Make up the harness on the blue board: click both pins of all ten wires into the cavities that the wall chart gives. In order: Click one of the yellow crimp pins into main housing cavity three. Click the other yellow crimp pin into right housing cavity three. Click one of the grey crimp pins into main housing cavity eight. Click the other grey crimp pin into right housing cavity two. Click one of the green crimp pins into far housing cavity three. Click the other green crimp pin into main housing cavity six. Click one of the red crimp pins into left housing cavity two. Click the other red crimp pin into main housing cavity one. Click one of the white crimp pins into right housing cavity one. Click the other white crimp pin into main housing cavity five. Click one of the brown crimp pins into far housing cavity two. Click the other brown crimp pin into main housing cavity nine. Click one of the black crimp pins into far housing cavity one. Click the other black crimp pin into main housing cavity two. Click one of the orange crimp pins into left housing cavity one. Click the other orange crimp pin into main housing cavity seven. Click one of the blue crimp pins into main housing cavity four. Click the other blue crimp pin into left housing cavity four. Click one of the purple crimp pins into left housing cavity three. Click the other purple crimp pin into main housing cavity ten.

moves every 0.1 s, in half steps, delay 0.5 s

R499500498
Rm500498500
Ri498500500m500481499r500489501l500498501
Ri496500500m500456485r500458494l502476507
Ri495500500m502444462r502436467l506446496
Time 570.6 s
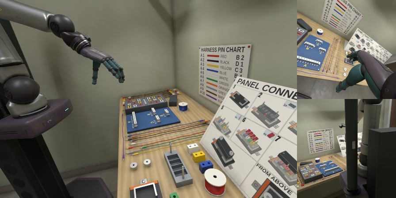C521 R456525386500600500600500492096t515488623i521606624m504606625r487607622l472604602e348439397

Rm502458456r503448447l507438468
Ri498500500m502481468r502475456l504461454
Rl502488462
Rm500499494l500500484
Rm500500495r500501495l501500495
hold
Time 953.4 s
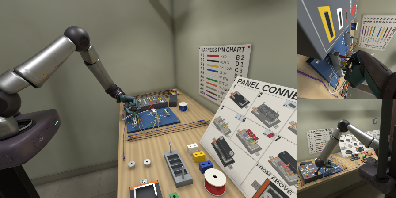C521 R469587426515562423598499518000t513541604i519551608m507544568r490541560l478540555e427482406

R494498496
R494494496t506511495i503487491m499500500
Rt505503498i501496495m500499503r500500502l501499502
Rt504494501i499507499m500499506r500499505l500499503
R496496497t504491502i499511500r500499504l501498506
Rt503490503i498511501r500500502
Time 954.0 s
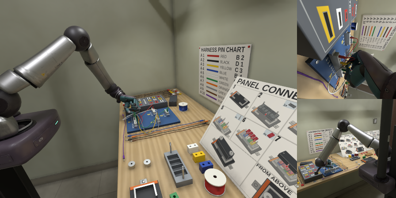C521 R469587426515562423598499518000t513542604i519551608m507544565r490542559l479541553e427482406

Rt502493502i499507501m500500502r500500502
Rt500498500i499502500m500500502r500500502l500500501
Ri500499500m500500502r500500502
R498498501m500500502r500500502
R496494506t500501500m500501502
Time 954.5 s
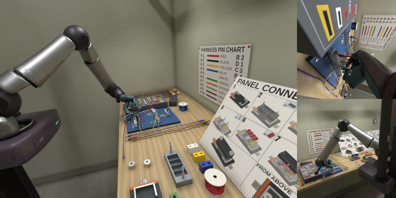C521 R469586426515562423598500518000t516537605i519556607m507543570r490541562l479540556e427481406

R495488513r500499501
R494480520e499502503
R493458528
R492428530
R493414519502498508500t499488500i499512500
R497424495501492521500t497482506i497523509
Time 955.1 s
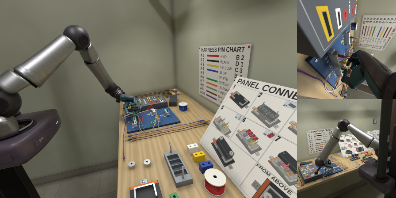C521 R469586426515562423598500519005t518532606i518561608m507543574r490541566l479539559e427481406

R502444468503486534500t497479513i497524514
R505462451506480541500t497483513
R506474442508478545500t498490508e515444402
R506484437510476544500t500496502e517452401
R506492437509476542500t500499500e515460402
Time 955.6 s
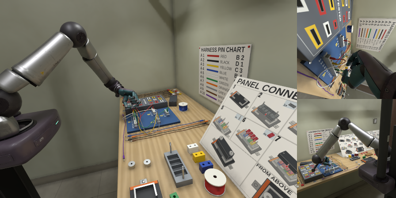C521 R468576432514562423598501519008t518531607i518563608m507544574r490540566l479539559e424477404

R505498436511474541500t501499500
R506502437513474541500
R505504436513472541500
R505506436514472538500
R505506436515470537500
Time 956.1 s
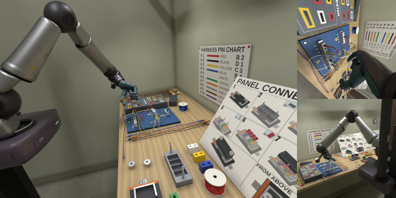C521 R469568423506568427591526532044t514507621i515588622m507544574r490540566l479539559e426464386

R506506437517470536500
R506506437519468535500
R506506437520468533500e517512397
R503508437520468533500
R503508437522468532500
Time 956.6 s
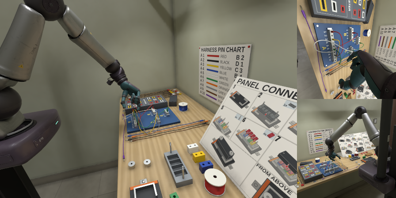C521 R470569411499574432572547551045t515506621i515588622m507544574r490540566l479539559e428458367

R505510436523466529500
R506514437524466528500
R505520440526466527500
R505528445528468527500
R502534448527468525500
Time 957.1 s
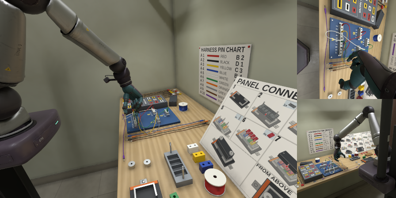C521 R471571400495580440548554569045t515506621i515588622m507544574r490540566l479539559e430458347

R503540454529468524500
R503546459531466523500
R502552462532468520500e521610415
R502560462531472519500e518612425
R501552469524478513500e511592444
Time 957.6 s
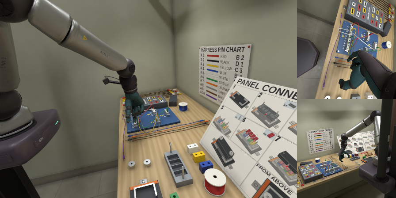C521 R472575387489588454515547587045t515506621i515588622m507544574r490540566l479539559e435468324

R500534480
hold
R497504499503498501500
hold
hold
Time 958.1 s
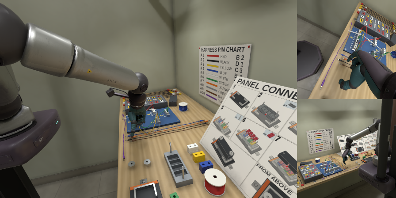C521 R473585378484594471488527595045t515506621i515587622m507544574r490540566l479539559e439488306

hold
hold
hold
hold
R498498501
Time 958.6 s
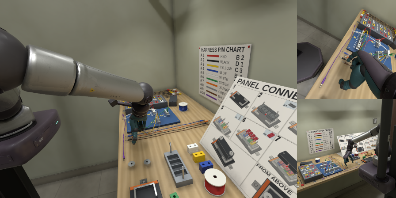C521 R473590376482595476481520596045t515506621i515588622m507544574r490540566l479539559e440496302

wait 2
R498514501500502500500
R498530501500504500500
R498538501
R500534500500498500500t500501498i500499498
R502522495499490498500t500505499i500496500m500500499r500500499
R505514491499480498500t500502498i500498496m499500500r500501500
R507512488500474500500t500505498i500497500
R507516486503470501500t501510498i501488499m500500498r500500498l500500498
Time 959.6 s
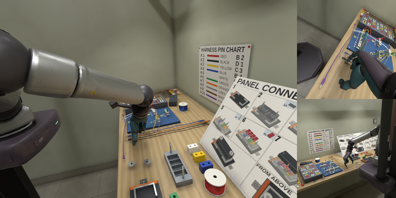C521 R472591376481595476482520596045t515506621i515588622m507544574r490540566l479539559e441497302

R507518488505470502500t502519496i502481497m500500497r500500497
R506524484508472503500t502519496i503478496l501500497
R502524490511480504500t501516496i502483496m500500497r500500497l501501497
R498518496513488505500t500507497i500494498m500500497r500500497
R497516499514496507500t499487494i498515492m500500503r500500502l500500503
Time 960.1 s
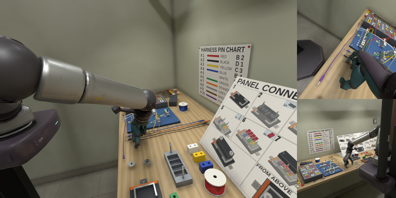C521 R474596376484596475473520594039t515511618i515585619m506544574r490541566l479539559e443500303

R496514502512498507500t499495494i499507494m500499504r500500502
R497512504512500507500t500494493i499510493
R496508506512500506500t500497495i499504496m500500502r500500502
R496506506512500506500t500496496i499505497
R494504507509500505500t501500499i500500501r500500502
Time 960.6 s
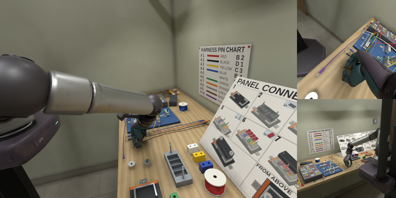C521 R475599374485597481458512590004t517533613i518560613m506544569r490540561l479540555e445507303

R494502507t501502502i500499503
R495502509503500501500t500503502i500492503
R495504509t500503502i500497502
R495504509i500495501
R495504509i500496501
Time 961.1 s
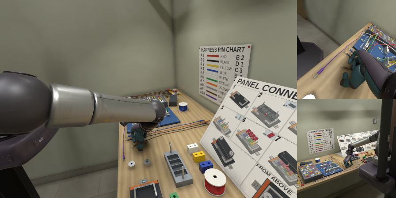C521 R474602376480597489457502590020t517523604i517573604m506543574r490540565l479539559e444513301

R495504509t499508501
R494506510t499509501i500496501
R494506510t499503501i500496501
R494506510t500501501i501496501
R494506510t500500501i501496501e503512501
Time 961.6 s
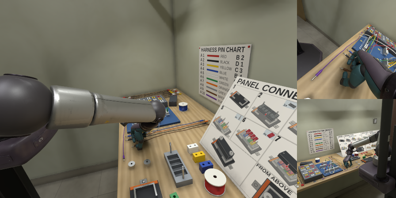C521 R474601377480597490457500590015t518525605i517568607m506543575r490540566l479539559e445514301

R494506510t499502501i500496501
R494508510t499504500i500496500
Rt499505500i500496500
Ri500496501
Rt499503501i500496501
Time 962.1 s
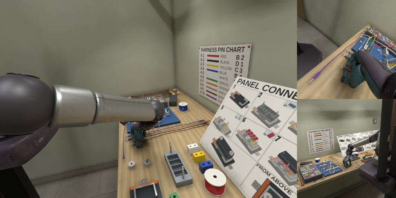C521 R473601379480597490457500590006t518531606i518560607m506543574r490540566l479539559e445514301

Rt500498501i500501501
Rt500503499i501497499m500500499r500500499
Rm500500498r500500498l500500499
R497500499i500497499m500500497l500500498
R496492497r500500498
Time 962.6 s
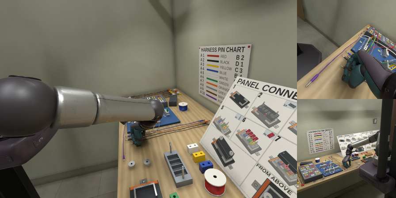C521 R473601380480597491457500590000t518535606i519554607m506543574r490540566l479539559e445515302

R497484499
R497474499t500504499i501496499m500500499
R498468501i501495498m500500498r500501498l500500499
R497464499t500505498i501495497m500500497l500501498
R497474499t500507497i501494496m500500497r500500497
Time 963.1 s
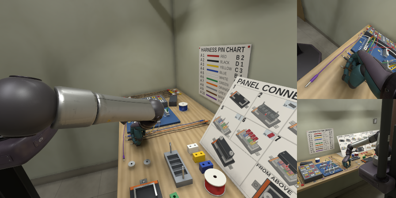C521 R473601381480597491457500590000t518536605i520553607m506543573r490540564l479539558e445515302

Ri501493496m500500497r500500497l501501498
Rt501508496m500500497l501501498
R498498501i502492495m500500497r500501497l500501498
hold
Rt501508496i501491494m500501498r500501498l500500498
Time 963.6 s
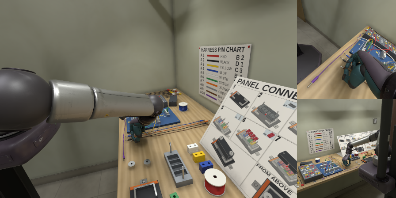C521 R472596380480597491457500590000t518536606i519553608m506543569r490541562l478540556e445512301

hold
hold
Rt502509495m500501498r499501499l500501499
hold
hold
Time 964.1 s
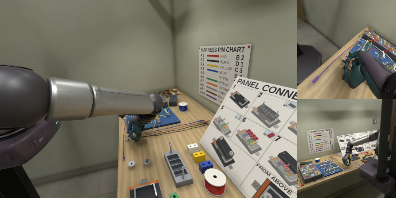C521 R472595380480597490457500590000t518536606i523552608m506543565r490542558l478541553e444511301

hold
hold
Rt503510495r500501499
hold
R498502496
R501512479500506500500
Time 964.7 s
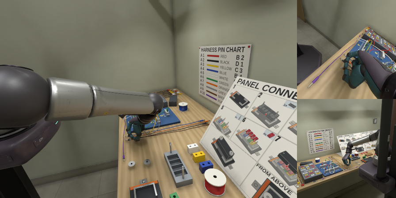C521 R472595380480597490457500590000t517536607i524551607m506545562r490543556l478542551e444511301

R503526465500510500500t504510494
R503534465
R501536479
hold
R497514499
Rt505511494i497491494
Rt505513493i498489493
Rt505515492i498488492
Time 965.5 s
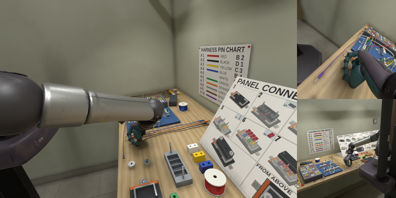C521 R473599376479597491461500592000t517536606i524551607m506545562r490543556l478542551e443512298

Rt504516491i501487492
Rt504518489
Rt504519488i503485490
Rt502510494i501492495
Rt500499500i500499500
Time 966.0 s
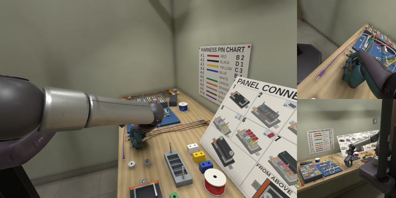C521 R473601375479597492461500592000t519536606i520552608m506545562r490543556l478542551e443514298

Rt500498500i500502500
Rt500496501i499504500
Rt500494501i499510500m500499503r500499502l500499501
R500502500t499493502i498511501m500499506r501496504l501497503
Rt498493502i498510501r500499505l500499503
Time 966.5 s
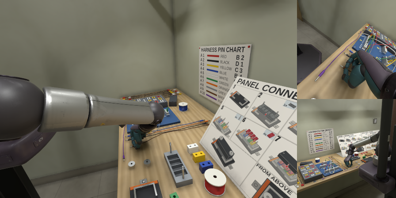C521 R473601375479597492461500592000t519536606i521552608m506545562r490543556l478542551e443514298

Rt498494502i498506501m500500506r500499503l501499505
R499502498t498500500i499499500m500499507r500500507l501499506
Rt500508498i501491497m500499503r500499503l501499503
R499500498t501515494i503485493m500500498r500501500l500500499
R498494501t501517492i503484491m500500497r500500497l501500497
